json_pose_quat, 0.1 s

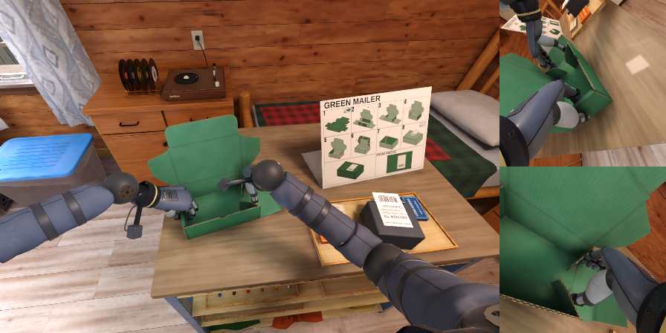R 558 -117 58, 2 -1 -100, 100 2 2, 69, tips 14 6 125, 21 90 126, 4 91 125, -12 92 122, -28 93 108. L 524 98 38, 15 3 -99, -9 100 1, 3, tips 14 -37 125, 23 -56 123, 7 -56 123, -10 -43 55, -22 -42 51. Base. Head -12 46. Camera 125 -17 632, 68 -15 -72, -22 -98 0
{"right": {"position": [0.558, -0.117, 0.058], "rotation": [0.009, 0.702, 0.712, 0.004], "gripper": 0.069, "thumb": [0.014, 0.006, 0.125], "index": [0.021, 0.090, 0.126], "middle": [0.004, 0.091, 0.125], "ring": [-0.012, 0.092, 0.122], "little": [-0.028, 0.093, 0.108]}, "left": {"position": [0.524, 0.098, 0.038], "rotation": [0.078, -0.044, 0.996, 0.010], "gripper": 0.003, "thumb": [0.014, -0.037, 0.125], "index": [0.023, -0.056, 0.123], "middle": [0.007, -0.056, 0.123], "ring": [-0.010, -0.043, 0.055], "little": [-0.022, -0.042, 0.051]}, "base": [0.000, 0.000, 0.000], "head": [-0.218, 0.803]}

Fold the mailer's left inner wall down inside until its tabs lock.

{"right": {"position": [0.559, -0.122, 0.066], "rotation": [0.008, 0.702, 0.712, 0.004], "gripper": 0.079, "thumb": [0.016, -0.002, 0.124], "index": [0.022, 0.095, 0.125], "middle": [0.004, 0.092, 0.125]}, "left": {"position": [0.523, 0.097, 0.026], "rotation": [0.069, -0.043, 0.997, 0.010], "gripper": 0.000, "thumb": [0.019, -0.073, 0.107], "index": [0.021, -0.046, 0.120], "middle": [0.006, -0.046, 0.118], "ring": [-0.010, -0.043, 0.057]}, "base": [0.000, 0.000, 0.001]}
